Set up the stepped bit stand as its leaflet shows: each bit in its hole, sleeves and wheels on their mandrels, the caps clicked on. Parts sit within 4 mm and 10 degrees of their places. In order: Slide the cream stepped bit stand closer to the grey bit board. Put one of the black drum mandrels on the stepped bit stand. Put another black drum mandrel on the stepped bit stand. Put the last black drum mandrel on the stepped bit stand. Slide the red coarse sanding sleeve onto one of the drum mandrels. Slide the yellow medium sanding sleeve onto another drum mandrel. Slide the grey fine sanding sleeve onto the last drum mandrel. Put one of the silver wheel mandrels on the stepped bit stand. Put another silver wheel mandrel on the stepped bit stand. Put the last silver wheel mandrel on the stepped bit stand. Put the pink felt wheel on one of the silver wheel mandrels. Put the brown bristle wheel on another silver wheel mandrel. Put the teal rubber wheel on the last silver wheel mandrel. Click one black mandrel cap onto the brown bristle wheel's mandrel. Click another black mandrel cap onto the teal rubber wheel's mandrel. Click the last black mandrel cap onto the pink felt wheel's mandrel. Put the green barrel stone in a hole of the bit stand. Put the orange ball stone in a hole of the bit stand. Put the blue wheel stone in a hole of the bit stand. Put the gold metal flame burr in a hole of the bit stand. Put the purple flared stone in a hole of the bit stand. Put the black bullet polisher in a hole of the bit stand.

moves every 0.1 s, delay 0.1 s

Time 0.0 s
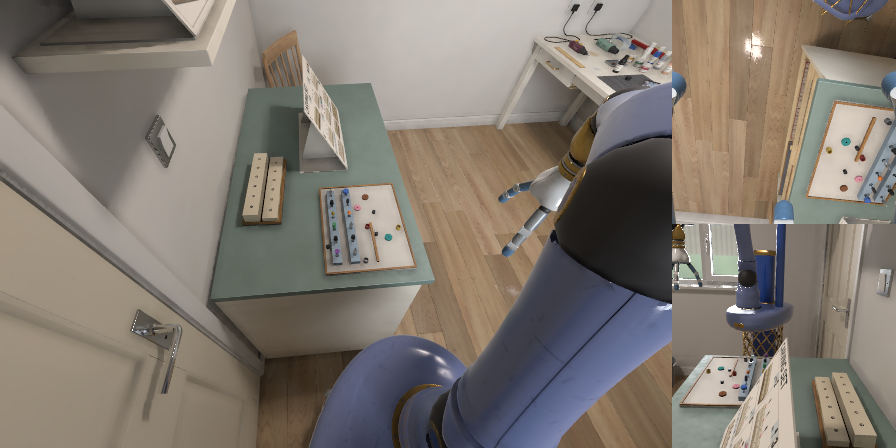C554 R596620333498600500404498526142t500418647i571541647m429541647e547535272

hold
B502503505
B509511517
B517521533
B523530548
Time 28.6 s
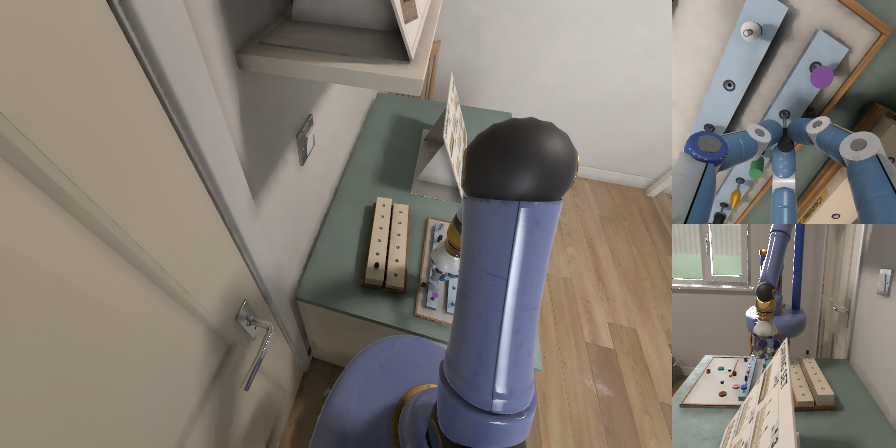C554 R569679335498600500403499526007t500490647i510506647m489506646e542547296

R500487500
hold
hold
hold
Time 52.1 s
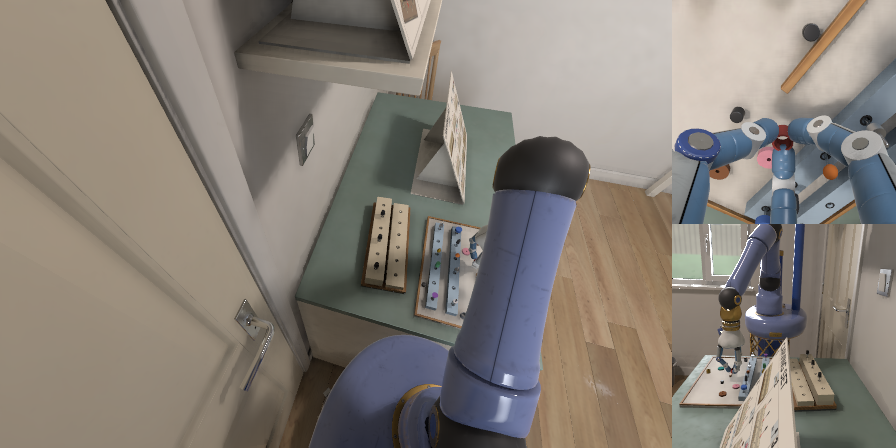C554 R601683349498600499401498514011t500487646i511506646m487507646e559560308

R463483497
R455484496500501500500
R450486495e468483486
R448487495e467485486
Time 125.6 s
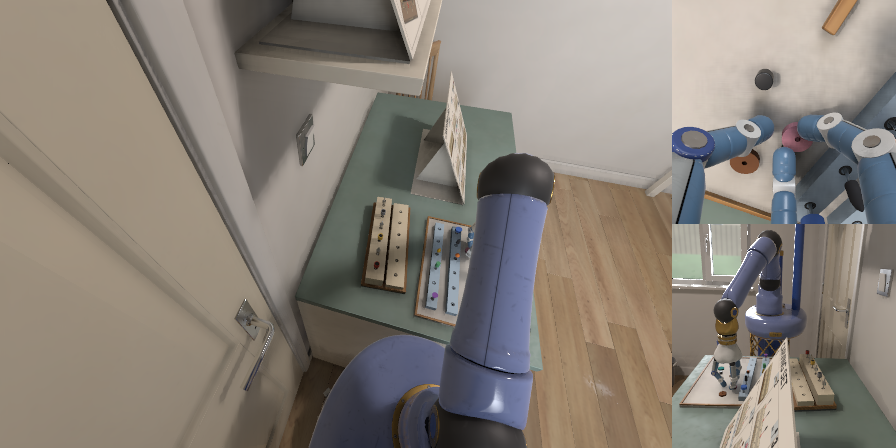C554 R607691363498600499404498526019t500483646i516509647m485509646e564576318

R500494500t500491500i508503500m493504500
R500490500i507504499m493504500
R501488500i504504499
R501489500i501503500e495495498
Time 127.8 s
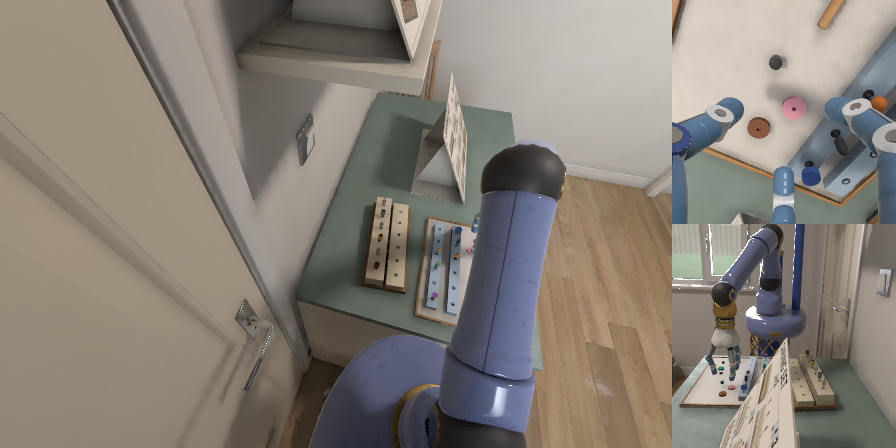C554 R608678363498600499404498526102t500440651i550529652m449529651e561569315

Rm486508496
Rt500494498
hold
hold
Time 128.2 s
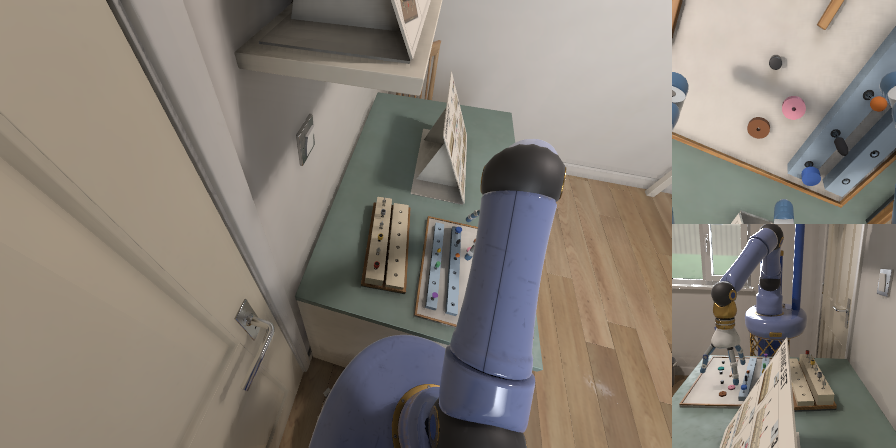C554 R608678363498600499404498526142t500418647i571541647m430541647e561569315

Rt500506500i498499500m502499500
Rt500513500i493496500m507496500
Rt500512500i490494500m510494500
Rt500509499i491495499m509495499
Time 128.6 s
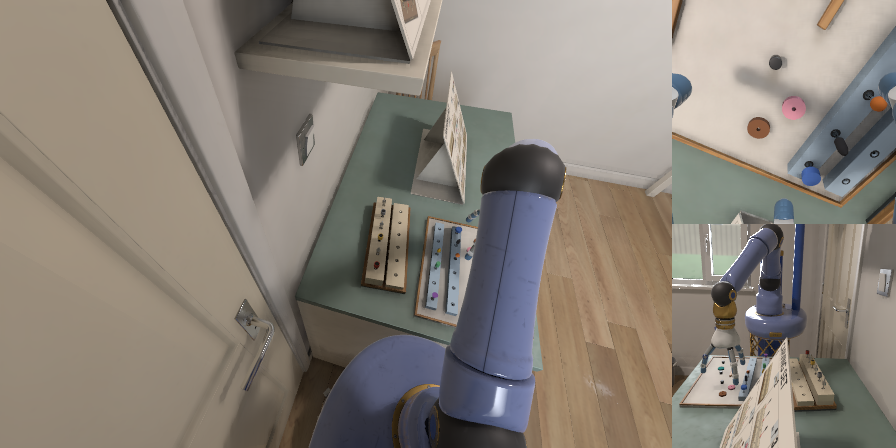C554 R608678363498600499404498526133t500428647i566538647m434538647e561569315

Rt500506500i492495499m509495499
Rt500505500i491495499m510495499
Rt500504500i490494500m511494500
Rt500505500i489494500m511493500
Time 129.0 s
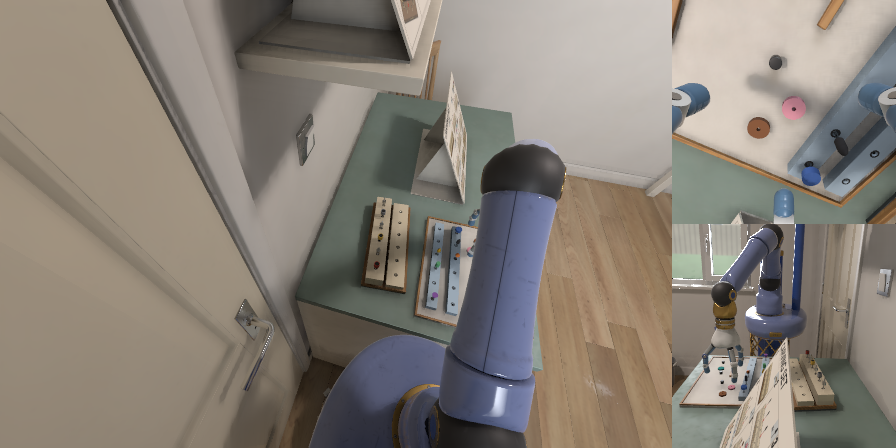C554 R608678363498600499404498526109t500436647i554531646m447531646e561569315

Rt500507500i489494500m511493500
Rt500508500i490494500m511494499
Rt500508500i490494496m511494495
Rt500508500i490494492m510494491
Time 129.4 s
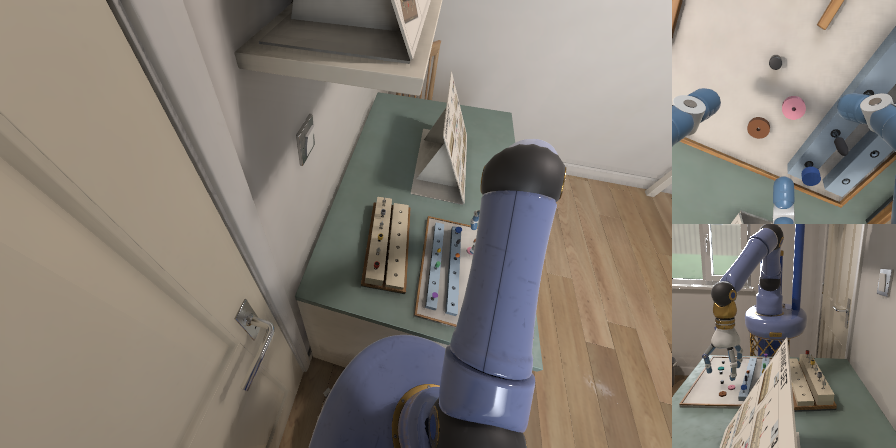C554 R608678363498600499404498526083t500445647i541524646m460523646e561569315

Rt500509500i489494488m511493488
Rt500510497i489494490m510494491
Rt500512492i491495494m508496495
Rt500512489i497498498m502499499
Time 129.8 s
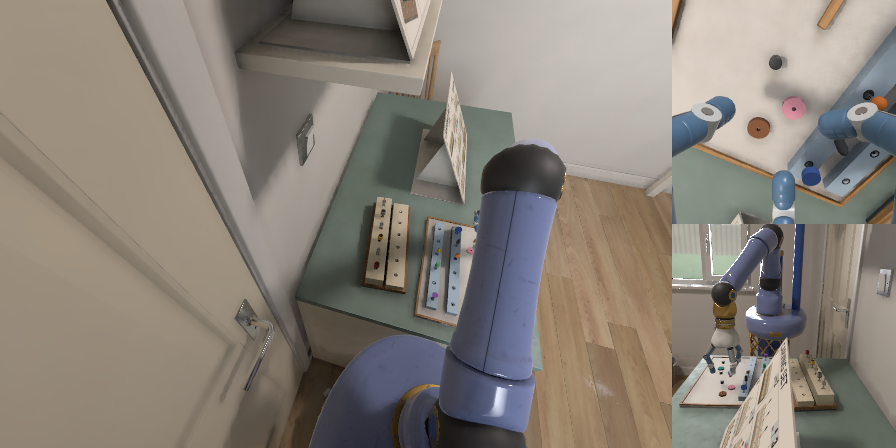C554 R608678363498600499404498526053t500457645i527516634m474515633e561569315

Rt500512489i497498499m502499499
Rt500510494m501499500
Rt500505500i498499499m502499499
Rt500497504i495497498m505497498
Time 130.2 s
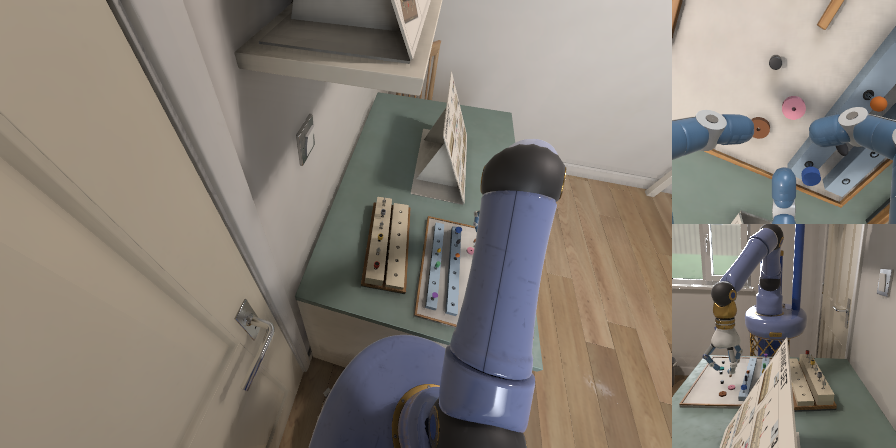C554 R608678363498600499404498526039t500472633i523513633m477513632e561569315

Rt500495501i499500500m501500500
Rt500501497
Ri502501501m498501501
Rt500504498
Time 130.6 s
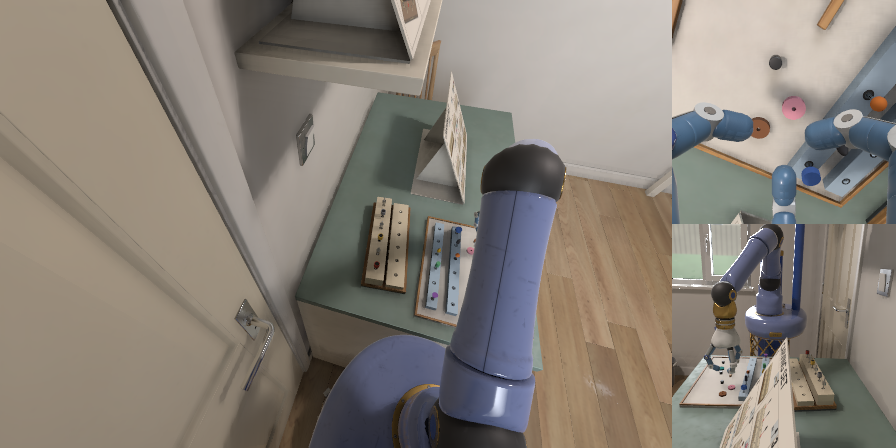C554 R608678363498600499404498526037t500470634i521513632m479513632e561569315

Ri500499500
Rt500502500i501500500
Rt500502500
hold
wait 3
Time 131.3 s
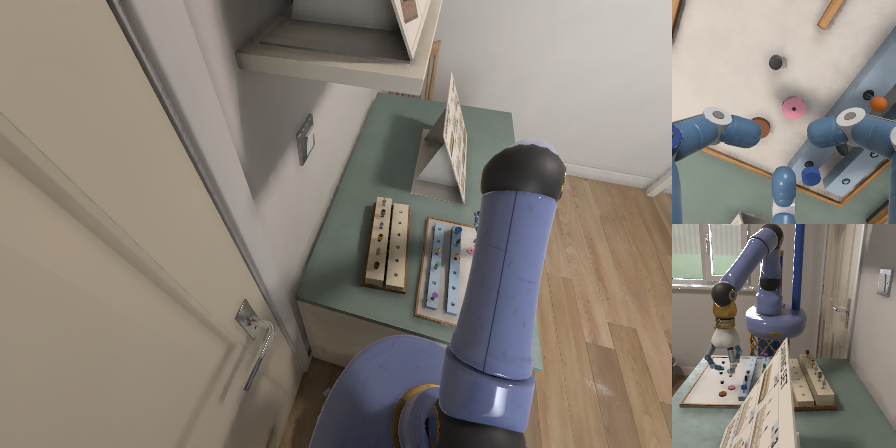C554 R608678363498600499404498526036t500474633i523513632m478513632e561569315

hold
Ri499500500
R499503500
R497508500
R497512501
R498514501
R498515501
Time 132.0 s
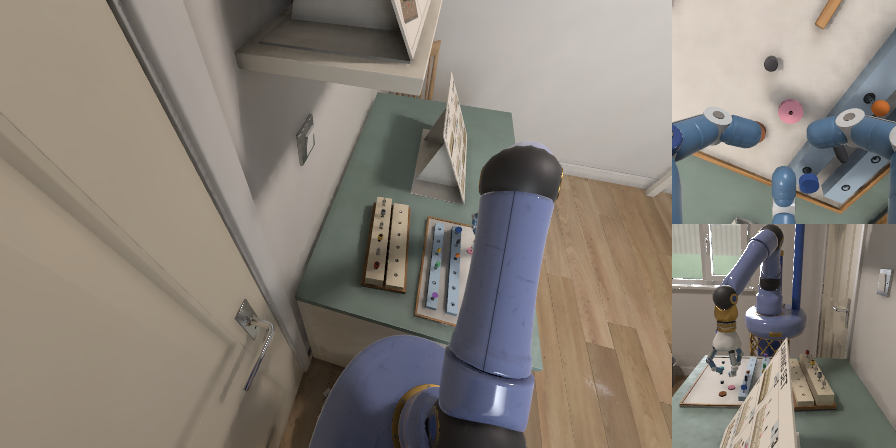C554 R607682364498600499404498526035t500474633i522513632m478513632e561571316

R498516500
R498513500
R499510500
R500506500
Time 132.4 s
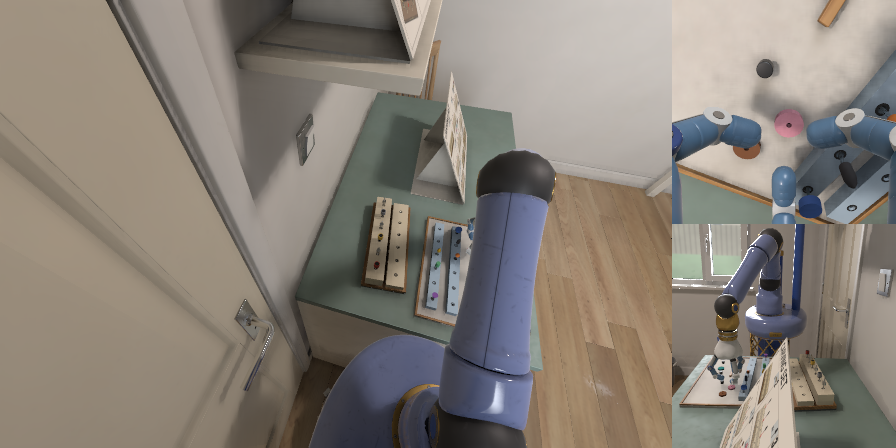C554 R606689364498600499404498526035t500474633i522513632m478513632e562574318

hold
hold
hold
R500505500
R500511499
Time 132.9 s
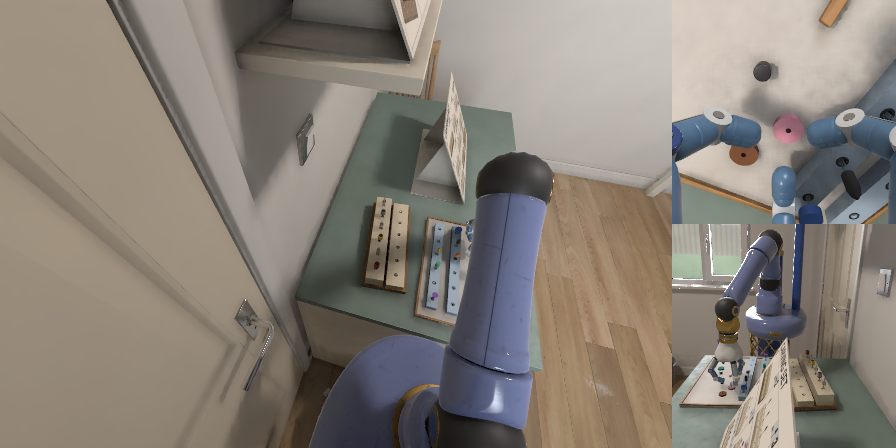C554 R606690364498600500404498526035t500474633i522513632m478513632e563575318

R500511499e500508505
R500509500
R500506500
R500504500
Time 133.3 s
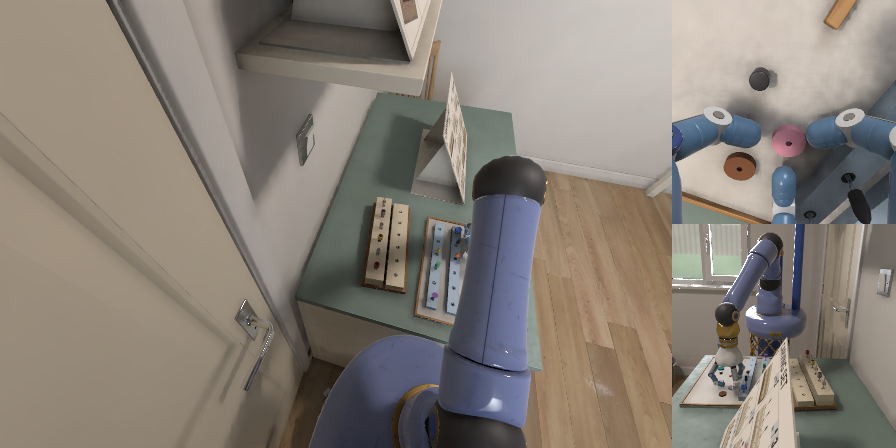C554 R606695364498600499404498526035t500474633i522513632m478513632e563578320

hold
hold
Rt500503500i498499500m502499500
Rt500505500i496498500m504498500
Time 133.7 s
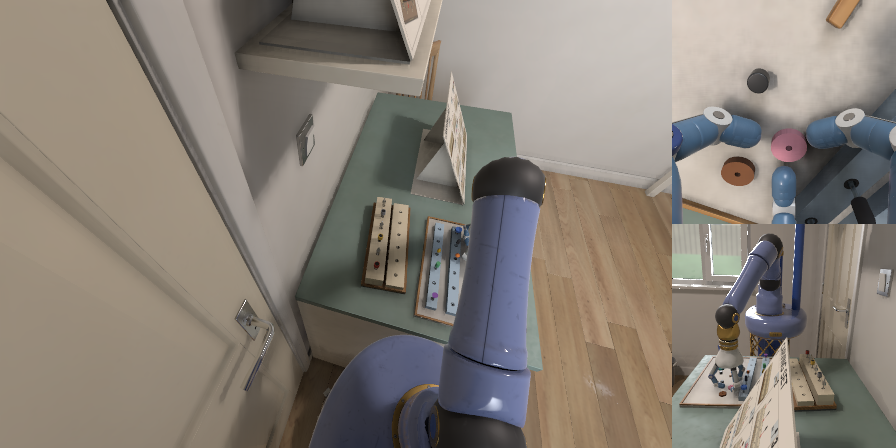C554 R606695364498600499404498526035t500475633i522513632m478513632e563578320

Ri496498500
Rt500504500i496498500m504498500
Rt500503500i496497500m504498500
Rt500503500i496497500m504498500
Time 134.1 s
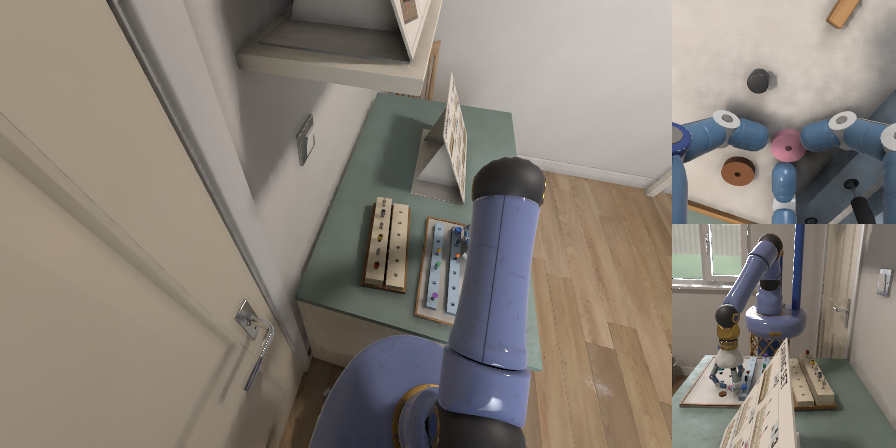C554 R606695364498600499404498526024t500480633i517510633m483510632e563578320

Rt500503500i496497500m501499500
Rt500504500i500501500m499500500
Rt500504500
Rt500504500
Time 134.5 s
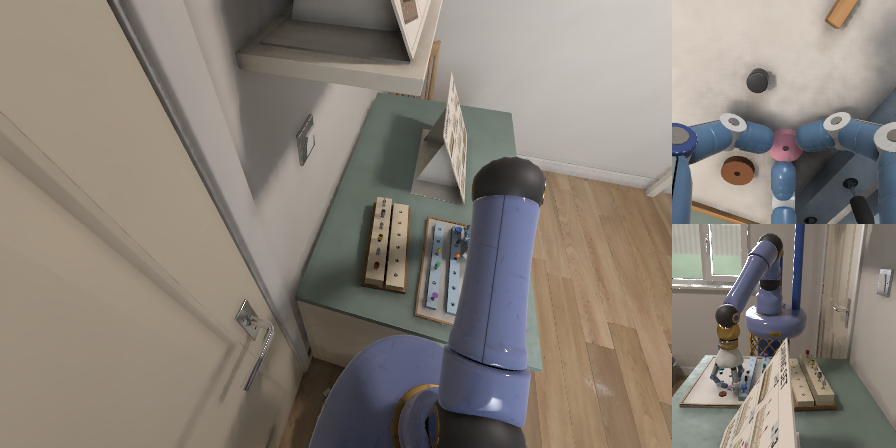C554 R606695364498600499404498526020t500485633i516509633m482510633e563578320

Rt500500499i498499499m502499499
Rt500501498i495497497m505498497
Ri494496497m506497497
R500498500
R500494500t500502499
R500491500m504499498
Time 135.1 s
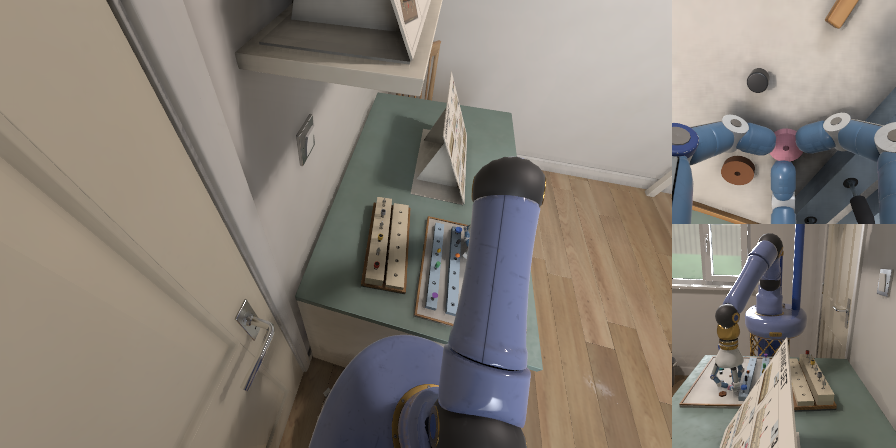C554 R606695364498600499404498526019t500485632i516508632m483509632e563578319

R500488499
R500486500
R500486500
R500491500
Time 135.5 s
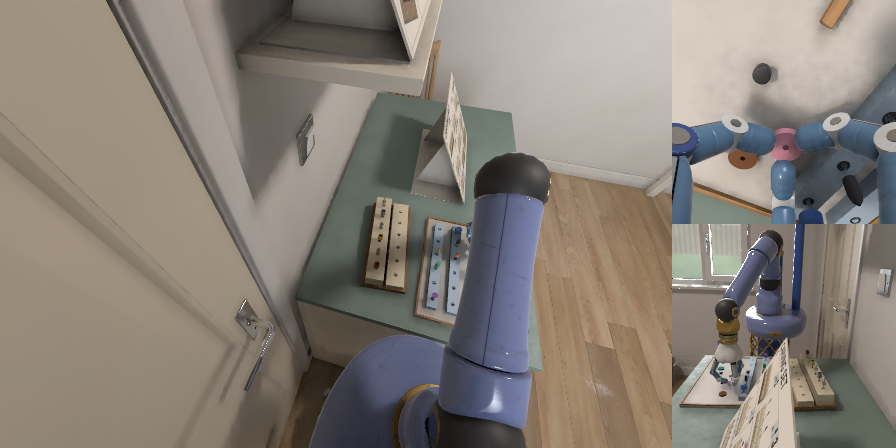C554 R606689364498600500404498526019t500485632i516508632m483509632e562574318

hold
hold
hold
R497493502
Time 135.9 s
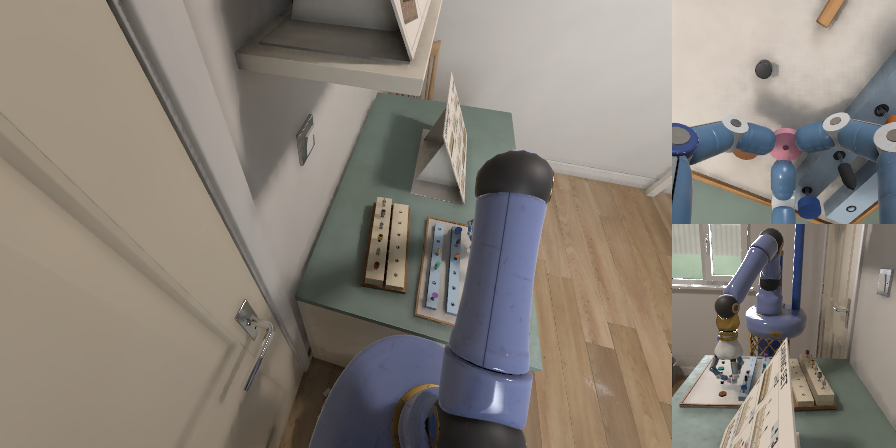C554 R606688364498600499404498526019t500485632i516508632m483509632e562574317

R491485505
R480480511500499500500
R469478517
R460479522500498500500e473494500
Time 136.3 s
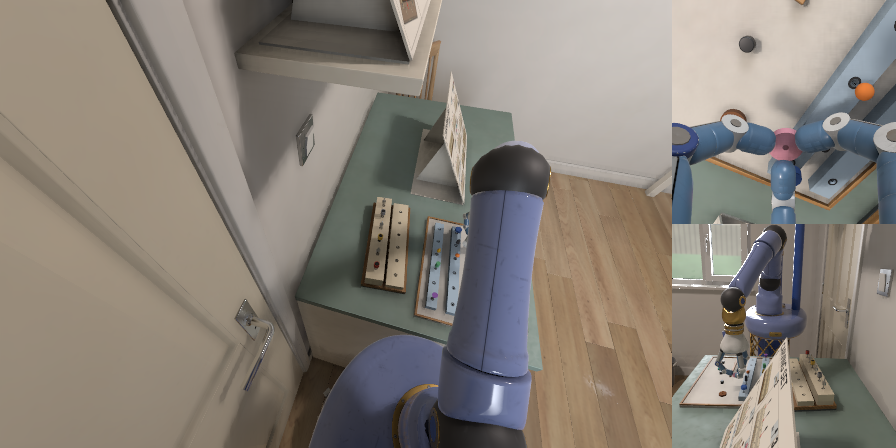C554 R597680368498600500403498526019t500485632i516508632m483509632e556569316

R456481525e471497502
R454485525499498500500e474500502
R454487525e477503503
R454488526500498501500e478505503
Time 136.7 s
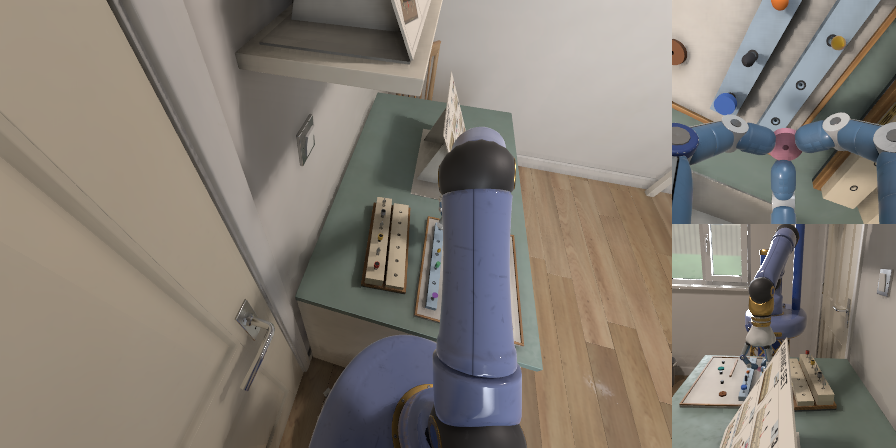C554 R577673379499600499403499523019t500485632i515508632m483509632e543569317

R455490526
R455491526500498500500
R454491526500497500500
R454493525
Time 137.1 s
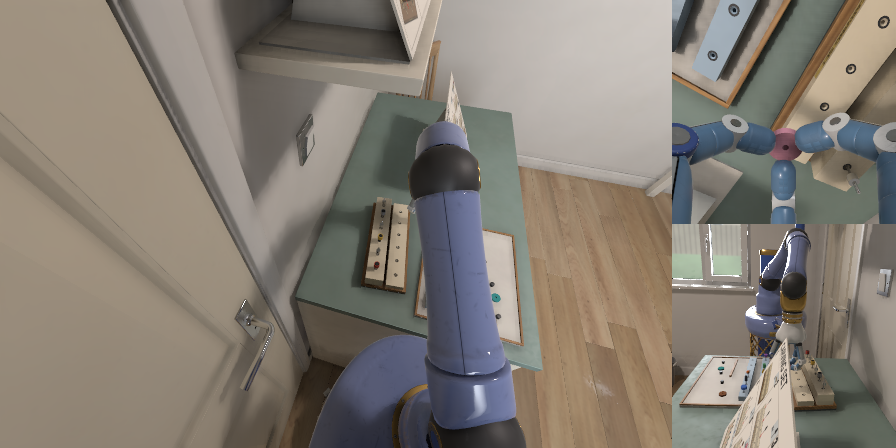C554 R557668391499600499402499519018t500485632i515508632m483509632e535573319

R455497524501498501500
R462502521
R473507516
R485511509e493516506
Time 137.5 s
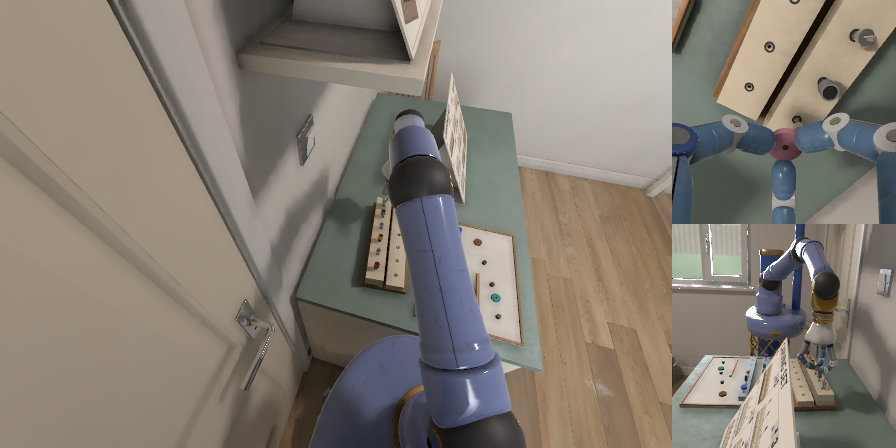C554 R540669400498600499402499518018t500485632i515508632m483509632e530582322

R494512504
R499508501500499500500
R500505500
R500503500501500500500i496498497m503498498
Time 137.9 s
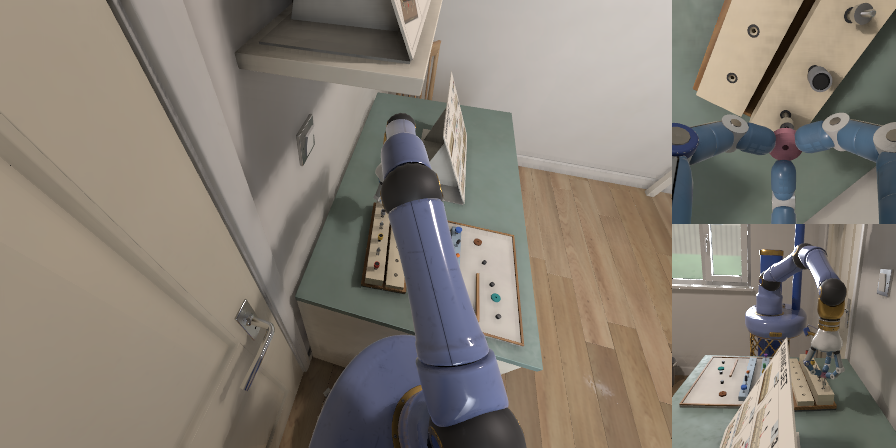C554 R539673401498600499401498517018t500485632i515508632m483509632e529585324

hold
hold
hold
R499500500
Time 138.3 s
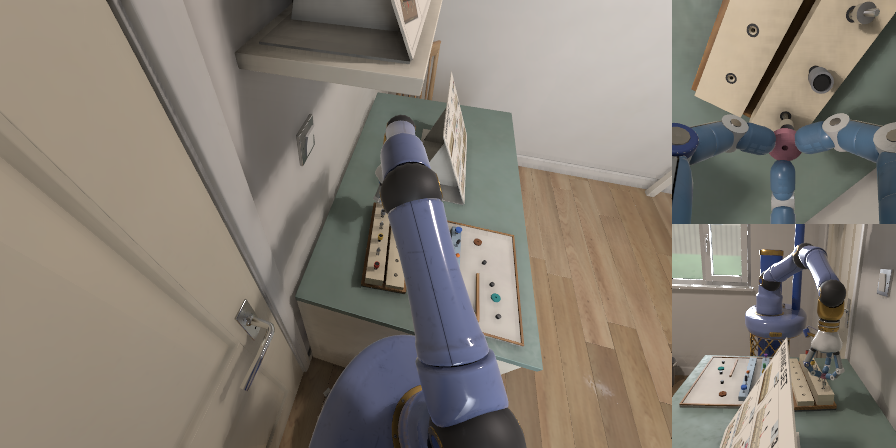C554 R539673401498600500402498517018t500485632i515509632m483509632e529585323

R498501500
hold
R500502500
R500502500
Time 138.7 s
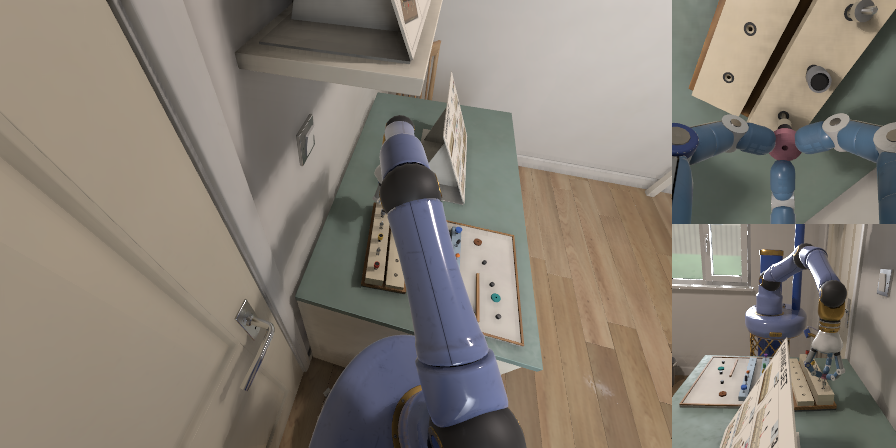C554 R538674401498600500402498517018t500485632i515509632m483509632e529585324

R500502500
R500503500
R500503500
R500503500
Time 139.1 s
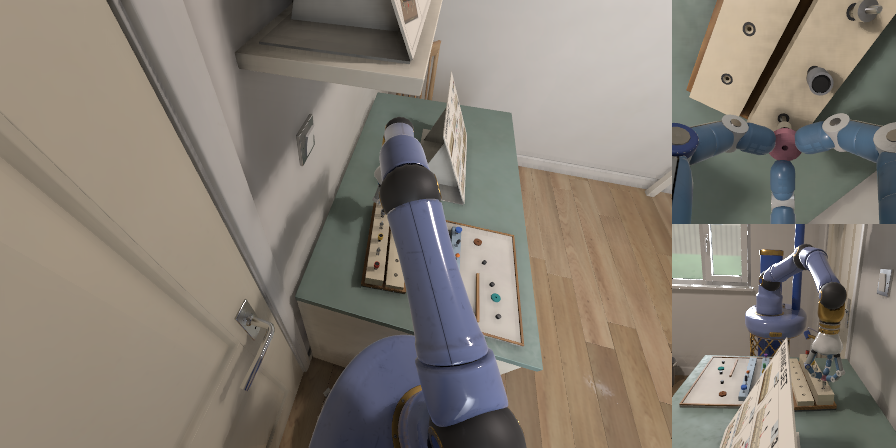C554 R538675401498600500402498517018t500485632i515509632m483509632e529586324

R500504500
R500504500
R500503500
R500503500
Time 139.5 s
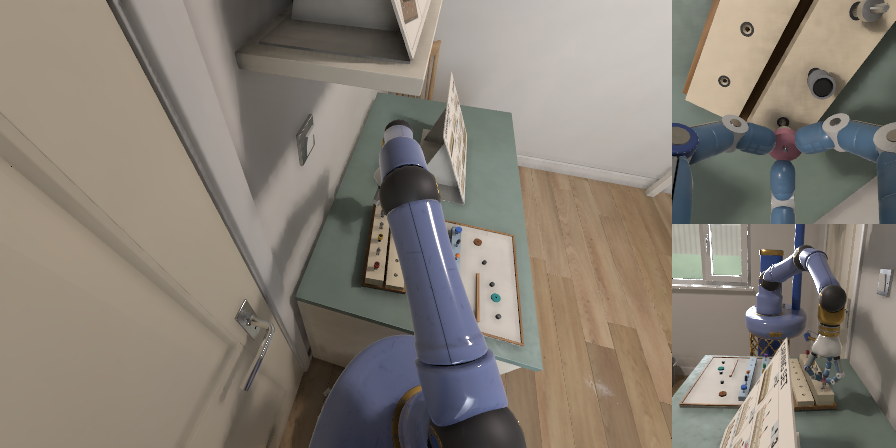C554 R538677401498600500402498517018t500485632i515509632m483509632e529587324

R500504500t500503498i497497498m504498498
hold
R500500500
hold
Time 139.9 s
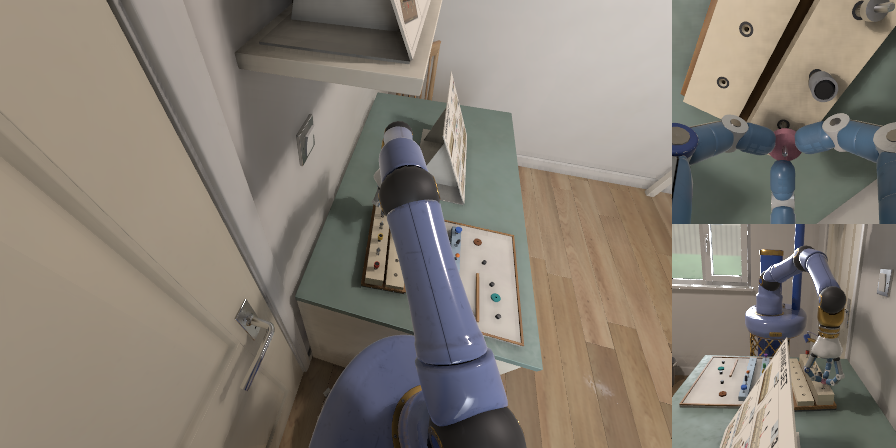C554 R538678401498600500402498517019t500485632i515509632m483509632e529587324

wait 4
Rm503498498
Rt500501499i499499499m501499499
Rt500499500i501500500m499500500
Ri501501500m499501500
Rt500498500i502501500m498501500
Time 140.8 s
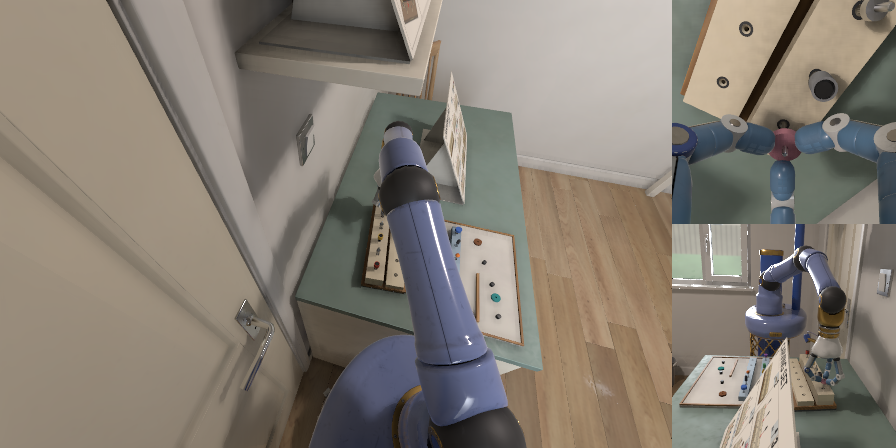C554 R538678401498600500402498517020t500484632i515509632m483509632e529587324

Rt500497500i503502500m497502500
Rt500494500i504503500m496503500
Rt500493500i505503500
hold
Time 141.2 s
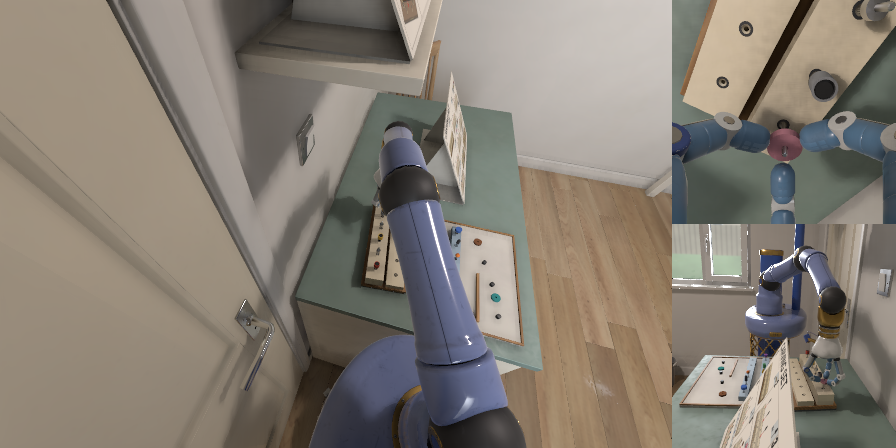C554 R538678401498600500402498517030t500478632i520511632m479512632e529587324

Ri502501501
R500499500
R501493499
R503486499
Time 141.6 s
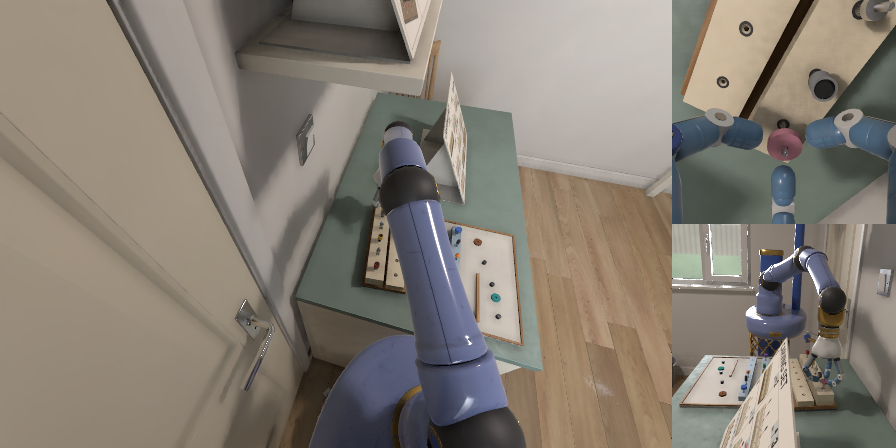C554 R538676401498600500402498517034t500475632i522513633m478512632e529586324

R513485495t500500501
R526488489499501500500t500499501i501500500
R537493485m499501500
R544498483500502500500t500499500
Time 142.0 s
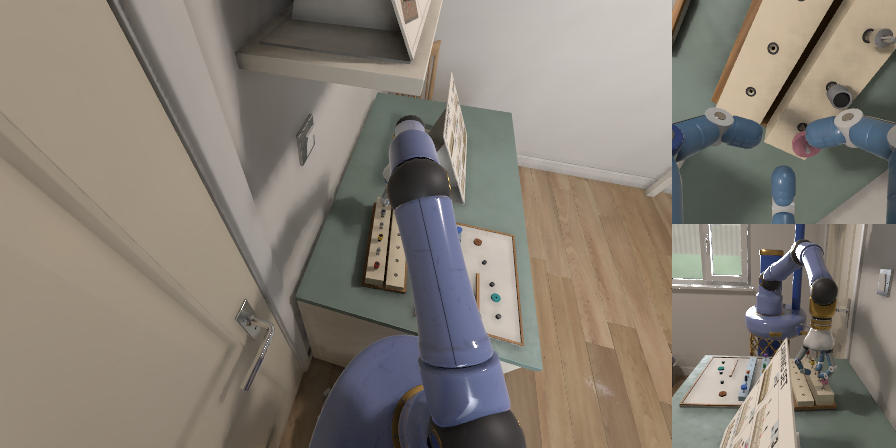C554 R549671397498600499402498518035t500475633i522512633m478512632e533580322

R547503482
R547506481500502500500e518492497
R547507481e518495498
R546507481499501500500
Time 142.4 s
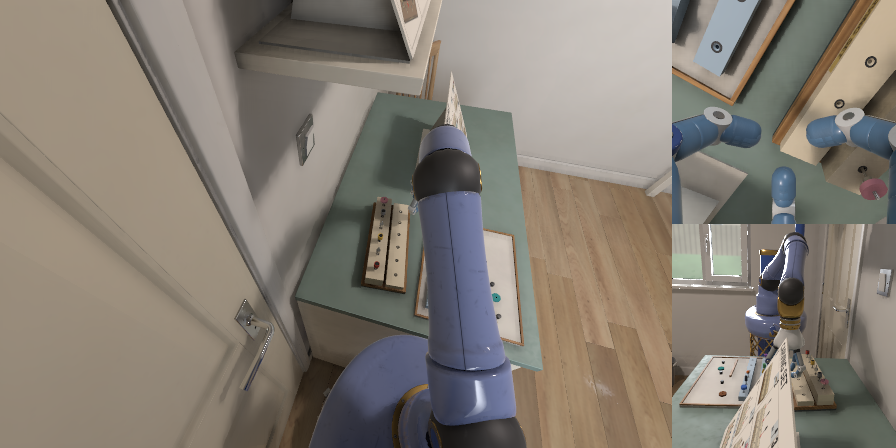C554 R569673389498600500402498521036t500474633i522513633m477513632e542575320

R547508481499502500500
R547508482500502499500
R547509482500502499500
R546510481500502500500
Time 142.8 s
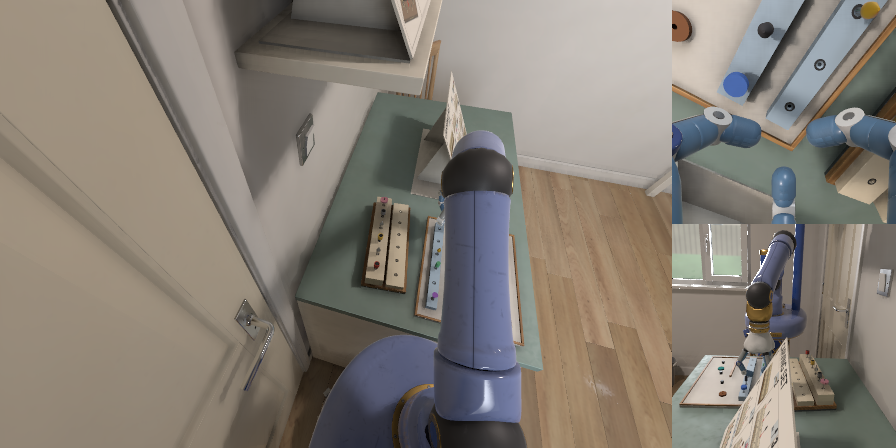C554 R590677381498600499403498523036t500474633i522513633m477513632e553575320

R545513482500502500500e523507500
R543515483
R536517486500501499500
R528518489
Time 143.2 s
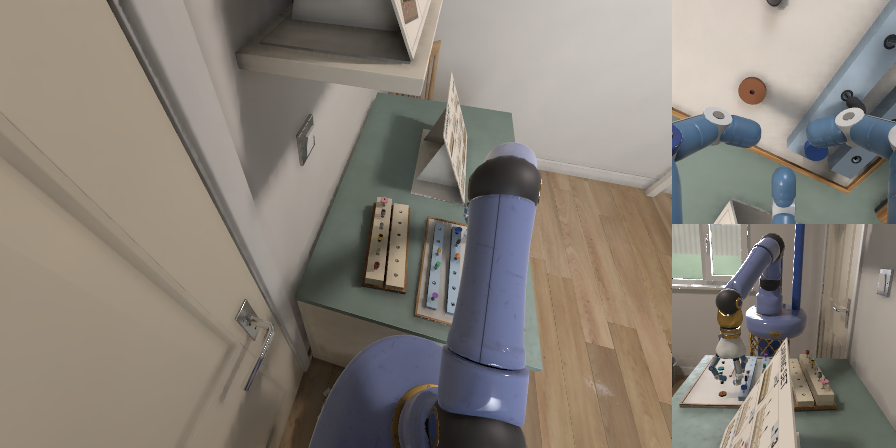C554 R609684374498600499403498526036t500474633i522513633m477513632e564579320

R516516494
R505513498500501500500
R501507500
hold
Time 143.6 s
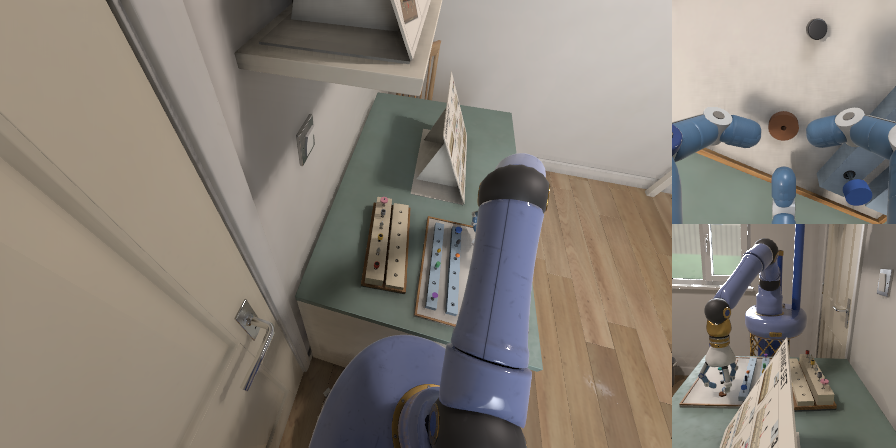C554 R613690372498600499404498526036t500474633i522513633m477513632e567583320

hold
R499505500
R499511500
R500511500
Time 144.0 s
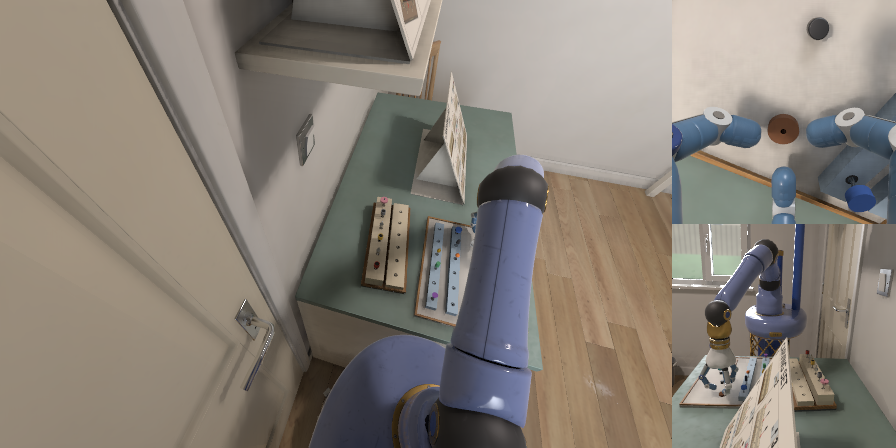C554 R613692372498600499404498527036t500474633i522513633m477513632e568584321

R500508501
R500505501
R500504500
hold
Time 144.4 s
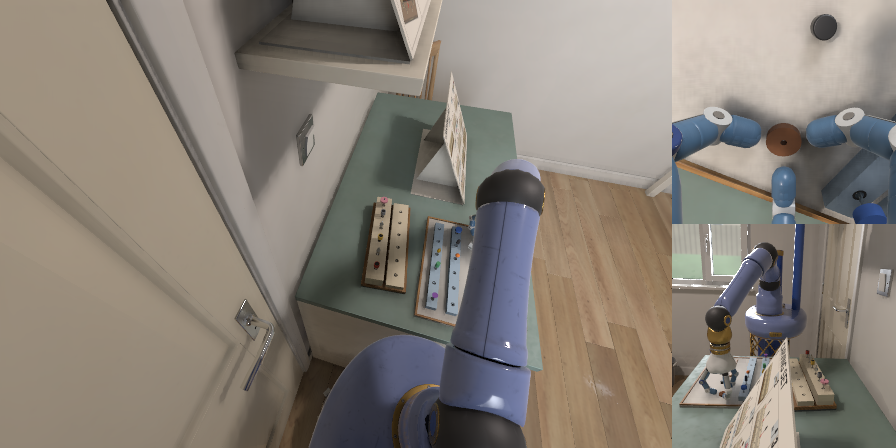C554 R613695372498600499404498527036t500474633i522513633m477513632e568586322

hold
Rt500503500i497499500m502499501
Rt500506500i495498500m504498501
Ri495498500m504498500
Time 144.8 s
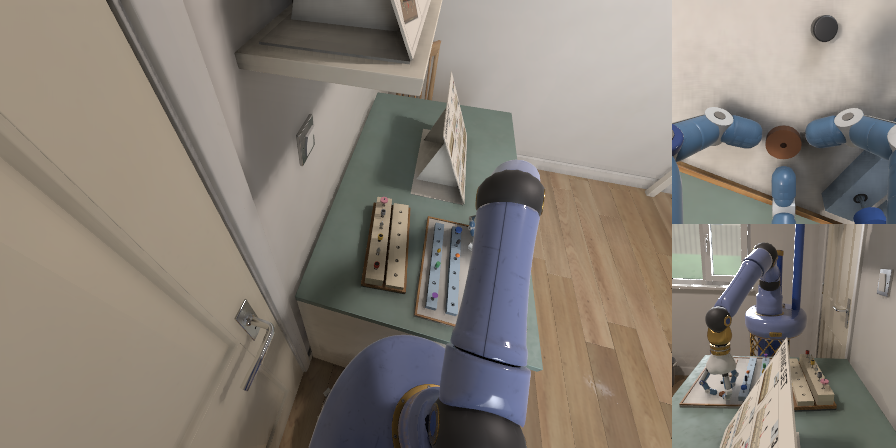C554 R613695372498600499404498527031t500477633i520512633m479512633e568586322

Rt500504500i495497500m505497500
Rt500503500i495497500m505497500
Rt500503500i495497500m505497500
Rt500503500i495497500m505497500
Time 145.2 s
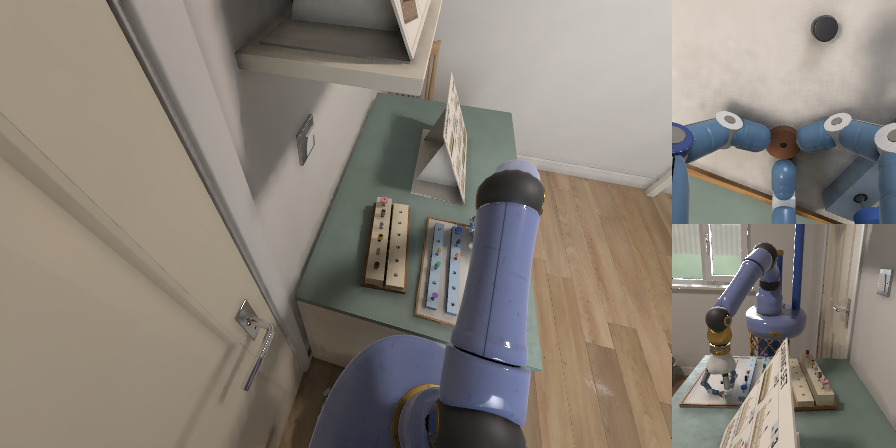C554 R613695372498600499404498527020t500481633i515509633m484509633e568586322

Rt500499499i500500499m505497499
Rt500501498i497498497m502499498
Rt500503497i494496495m505498496
R500500500i495497497m503498497
